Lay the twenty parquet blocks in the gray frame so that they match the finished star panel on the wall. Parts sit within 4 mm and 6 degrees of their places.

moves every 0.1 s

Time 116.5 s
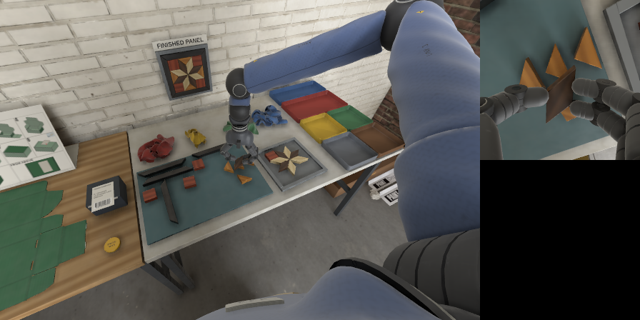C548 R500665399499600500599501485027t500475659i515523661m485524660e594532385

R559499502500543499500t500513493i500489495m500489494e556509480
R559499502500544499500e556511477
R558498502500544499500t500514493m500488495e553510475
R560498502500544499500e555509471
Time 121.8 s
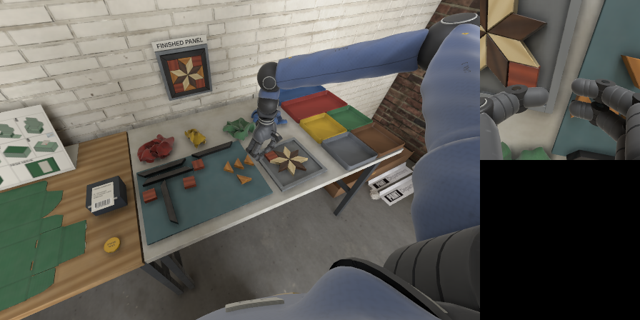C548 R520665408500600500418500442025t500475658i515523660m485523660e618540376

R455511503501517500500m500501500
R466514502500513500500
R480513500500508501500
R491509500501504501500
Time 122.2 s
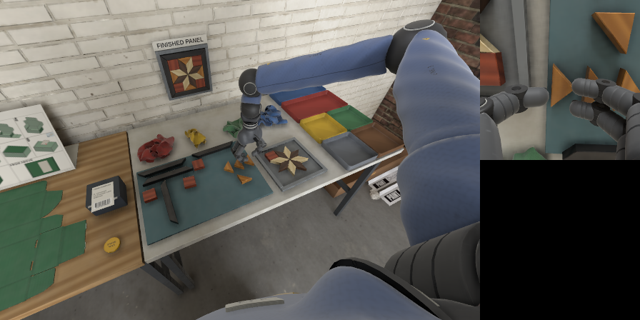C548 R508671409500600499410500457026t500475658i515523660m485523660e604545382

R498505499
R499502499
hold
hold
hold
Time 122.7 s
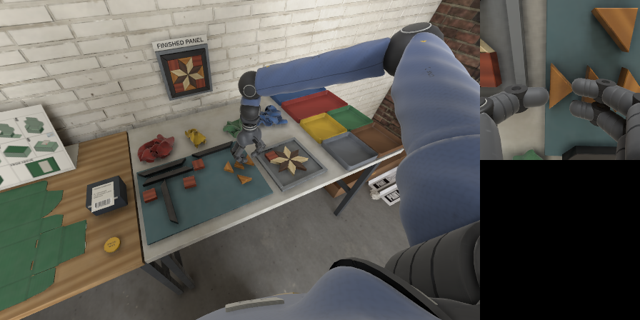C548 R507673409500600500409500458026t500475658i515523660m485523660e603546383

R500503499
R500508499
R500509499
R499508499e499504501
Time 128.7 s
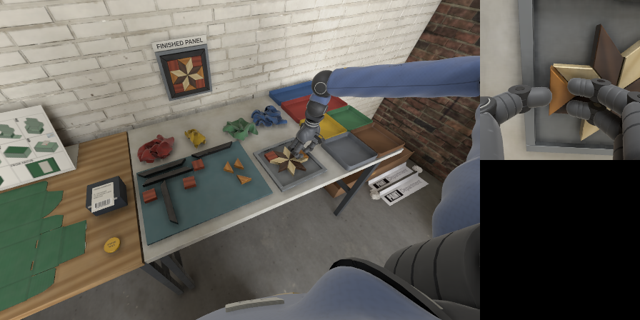C548 R573677420500600500411500454018t500479659i515518660m485519661e647548355

R498499498
hold
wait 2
Rt500508496i500493497m500493497
Rt500501500i500499500m500499500
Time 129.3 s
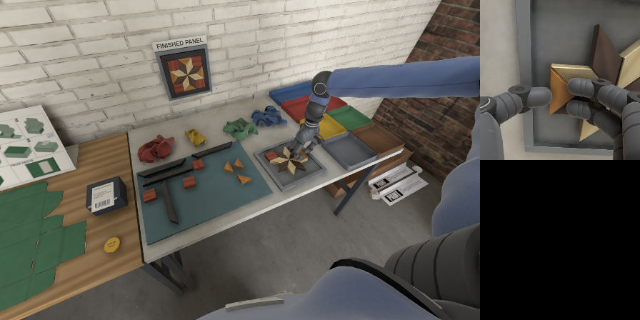C548 R572677420500600500411500454018t500479659i515518661m485519661e647548355

Rt500498500i500502500m500502500
Rt500497500i500503500m500503500
Rt500495500i500505500m500505500
Rt500497500
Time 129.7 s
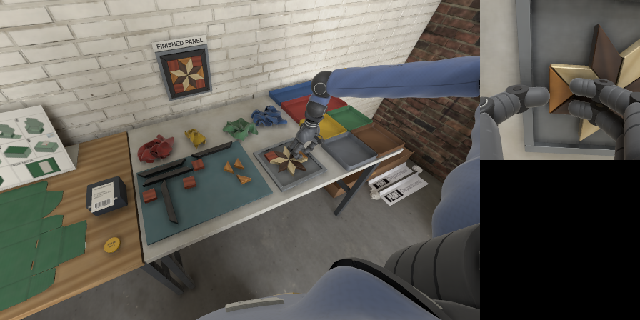C548 R572677420500600500411500454025t500475659i515522661m485523661e647548355

hold
Rm500500499
Ri500501499
hold
Rt500501500
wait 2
R499489499
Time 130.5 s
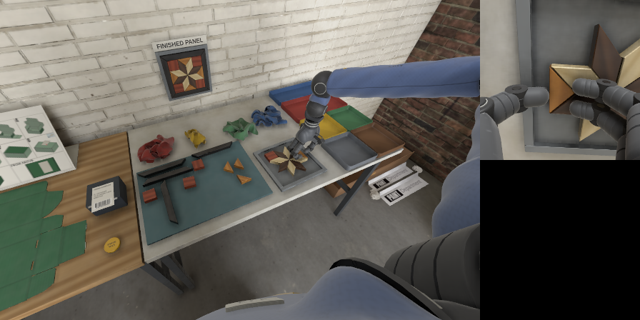C548 R572677420500600500411500454026t500475659i515524660m485523660e647548355

R499479498e503492497
R495473497e500490499
R487473496e496490503
R469479494499501500500
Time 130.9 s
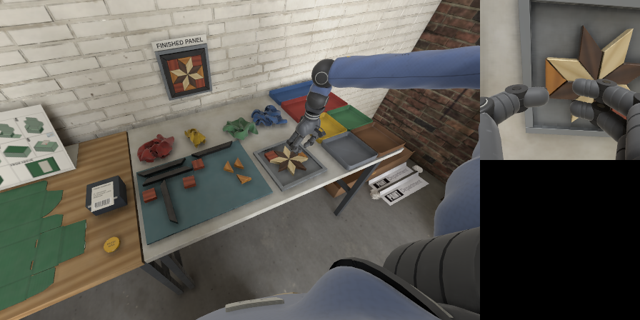C548 R568666419500600501411500454026t500475659i515524660m485523660e648543354

R452488490
R440496487500501499500
R436497486500502500500e464498529
R435497486e458497530
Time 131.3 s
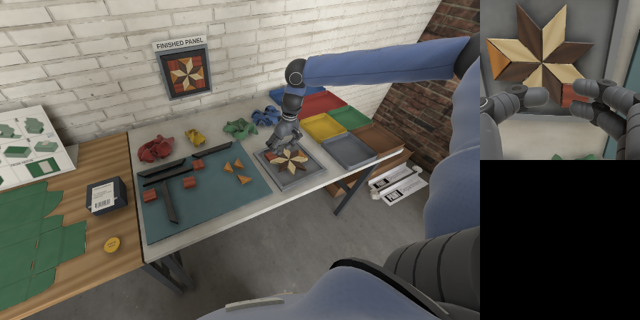C548 R543665414500600500410500456026t500475659i515524660m485523660e635542365

R435497488500501500500e455499530
R436499488500501500500e455502528
R435500487500501501500e454503526
R437502486500501501500e452505524
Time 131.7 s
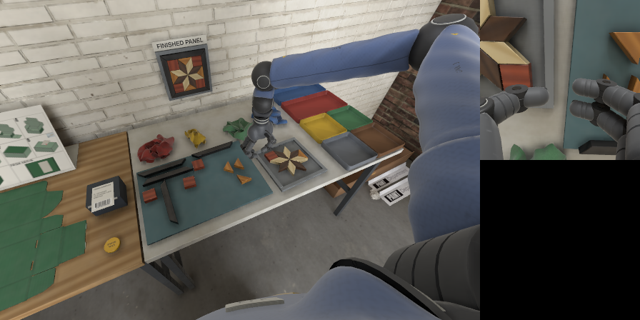C548 R515665408500600500409500458026t500475659i515524660m485523660e614541378

R440503486e453506521
R452508489500501501500e461509516
R466514491
R482514495
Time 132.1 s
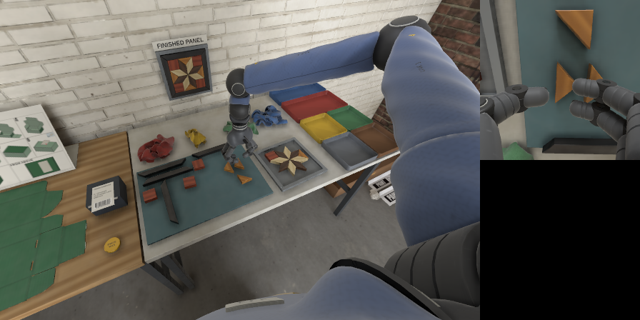C548 R497670404500600500409500459026t500475659i515524660m485523660e596544385

R492513496
R498506498
R500501499
hold
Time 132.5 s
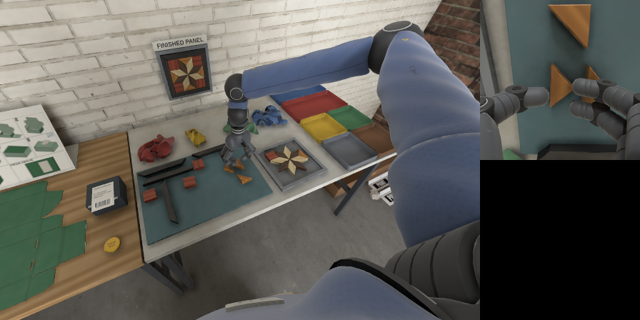C548 R496672404499600500409500459026t500475659i515524660m485523660e594546386

hold
R499499499
hold
R500499499
hold
R500499498
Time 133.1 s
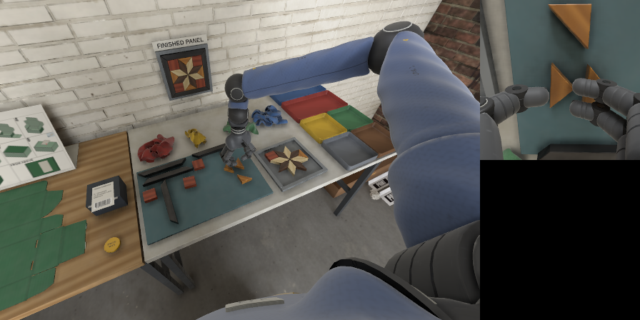C548 R496673404499600500409499459026t500475659i515524660m485523660e595547386

hold
hold
hold
R500504499
R500509499
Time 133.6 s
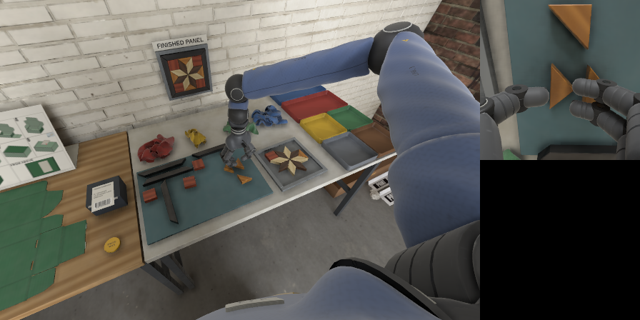C548 R496674404499600500409499459026t500475659i515524660m485523660e595547386

R500510499
R499508500
R499504500
hold
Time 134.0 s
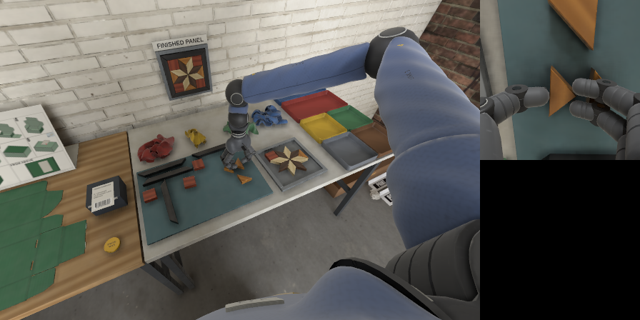C548 R496678404499600500409499459026t500475659i515524660m485523660e594550386

R500499498
Rt500505500i500495500m500495500
hold
hold
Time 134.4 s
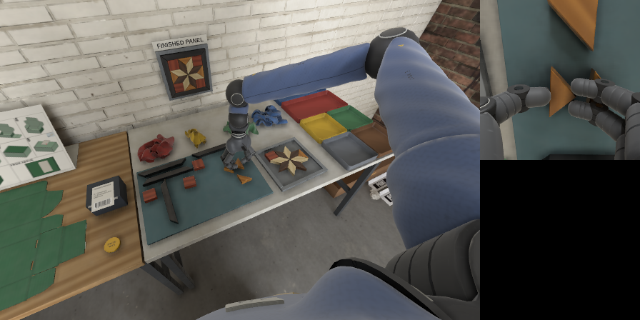C548 R496678404499600500409499459020t500478659i515521660m485521660e594550386

Rt500498500i500495500m500501500
R499497499t500501498i500498499m500498499
R500494500t500507496i500494497m500493497
R500489500t500511494i500493496m500490496
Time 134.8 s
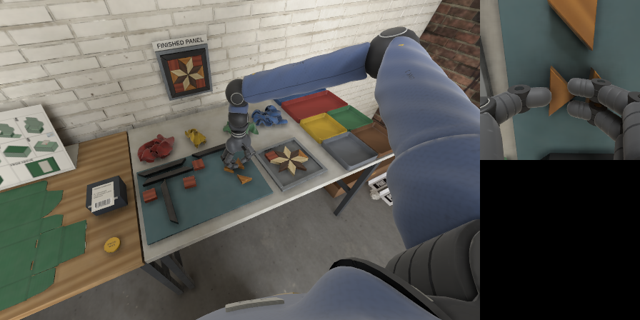C548 R496677404499600500409499459018t500478658i515518660m485520660e594549386

R500485499t500509496i500494497m500492497e501491499
R499484499t500510495i500493497m500491496
R499487498500500499500m500490496
R499491499t500511494
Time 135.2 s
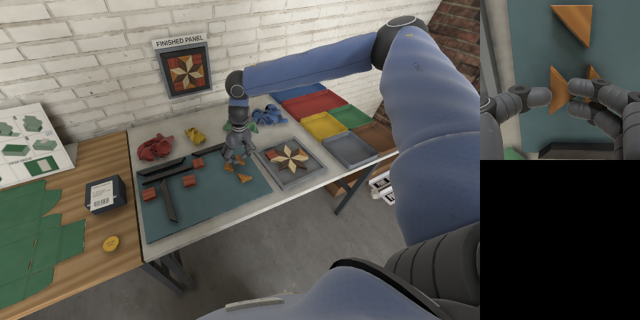C548 R496669404500600500409500459018t500479659i515518660m485520660e595544386

R499497499i500492496m500490495
hold
Rt500512493m500489495
hold
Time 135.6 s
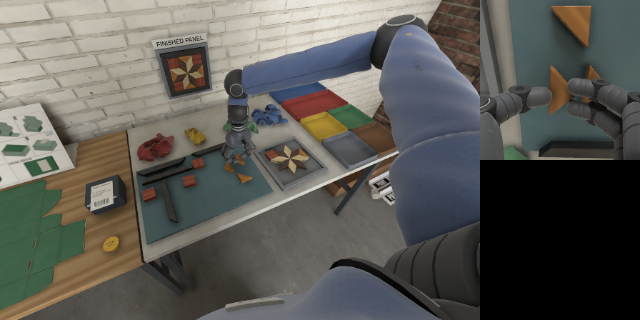C548 R496669404500600500409500459018t500479659i515518660m485520660e594543386

R502496498500501500500i500491496
R506492498500504500500t500513492
R517488497500511500500i500491495m500488494
R533485494500521500500
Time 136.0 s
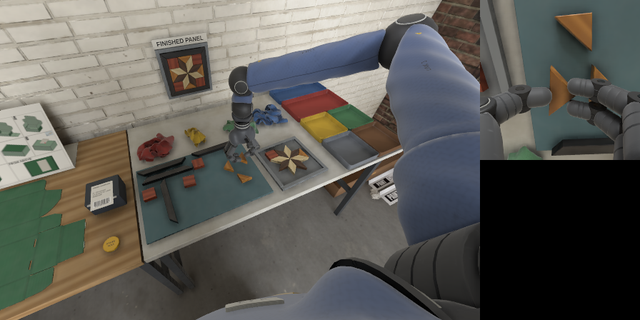C548 R502666403500600500405500470018t500479659i515518660m485520660e599543384

R547487491500530500500t500514492i500490495m500487494
R554493490500534500500t500515491e553501476
R556497489500535500500
R556497489500536500500m500487493
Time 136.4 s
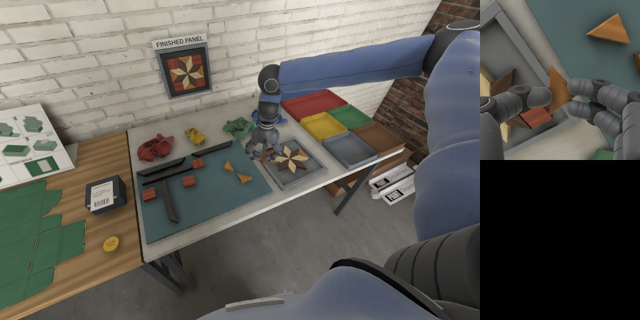C548 R525663400499600501402499521018t500479659i515518660m485520660e621543374

R556498489499536499500
R556498491499536499500e549504466
R554499491500535499500e545505465
R553502491500534499500e543506464
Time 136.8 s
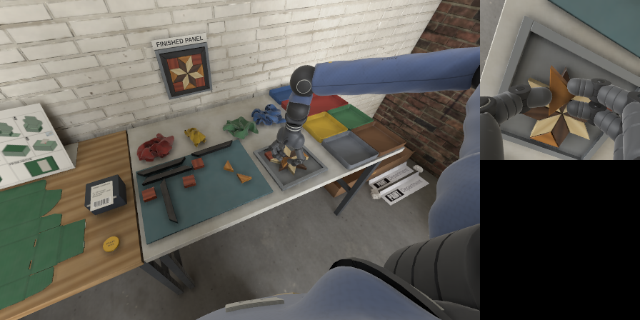C548 R550663396500600500427499569018t500479659i515518660m485520660e642545359

R546506492500530500500
R536510494500524500500
R524513496500516499500
R513512498500509499500
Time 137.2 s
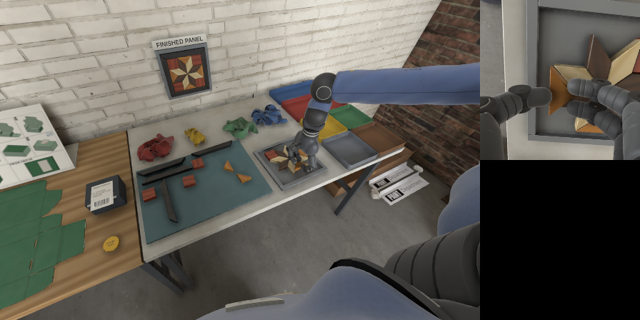C548 R563669395500600500453500588018t500479659i515518660m485520660e654549348

R506508498
R502503499
R500500499
R499499499
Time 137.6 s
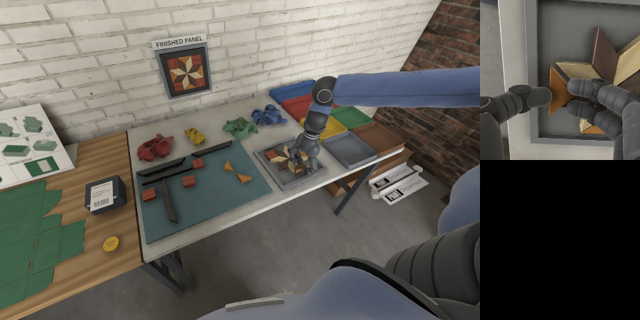C548 R565671395500600500454500589018t500479659i515518660m485520660e655550348

hold
hold
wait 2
R499497499
hold
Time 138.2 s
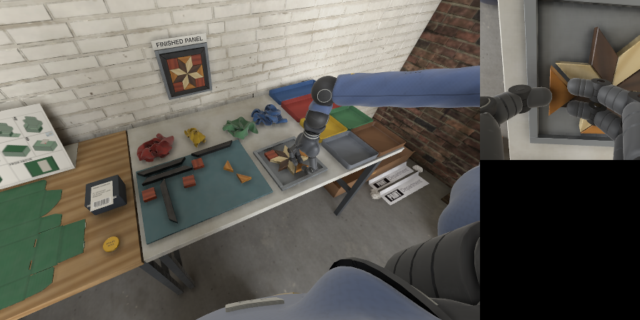C548 R565670395500600500454500589018t500479659i515518660m485520660e655550348

hold
hold
R499503499
R500508499
R500509500
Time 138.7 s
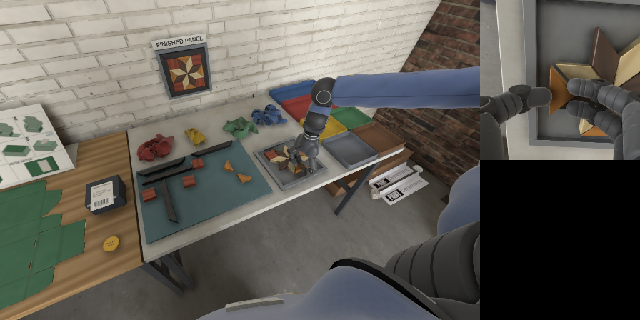C548 R565672395500600500454500589018t500479659i515518660m485520660e654551348

R500506500
R499503500
R499501500
R499500500
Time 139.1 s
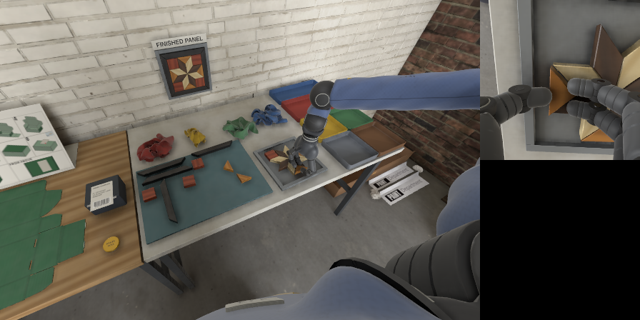C548 R565675396500600500454500589018t500479659i515518660m485520660e654552349

R499500500
hold
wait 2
Rt500508496i500495498m500493497
Rt500500501i500499500m500499500
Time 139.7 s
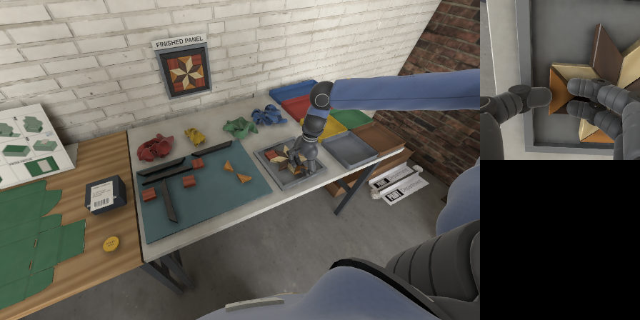C548 R565675396500600500454500589018t500479659i515518660m485520660e654552349

Rt500498500i500502500m500502500
Rt500497500i500503500m500503500
Rt500496499i500505500m500505500
Rm500503500
